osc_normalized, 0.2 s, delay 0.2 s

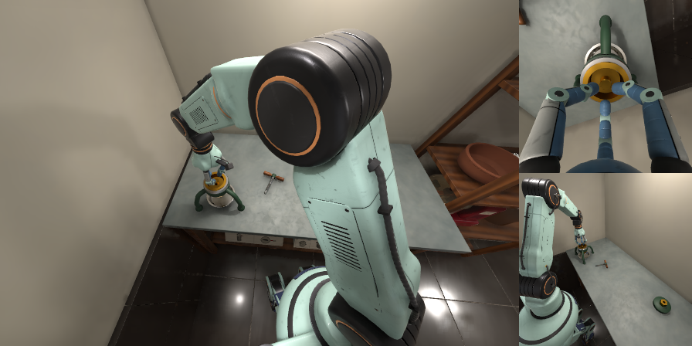R 427 280 173, 0 0 -100, -30 95 0, 24, tips 0 -19 146, 17 10 145, -19 10 146. Base. Camera 43 194 700, 56 -13 -82, -22 -98 0

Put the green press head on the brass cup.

[0.000, 0.000, 0.004, 0.000, 0.000, 0.000, 0.60, 0.000, -0.007, 0.004, 0.008, 0.004, 0.004, 0.000, 0.000, 0.000, 0.000, 0.000, 0.000]
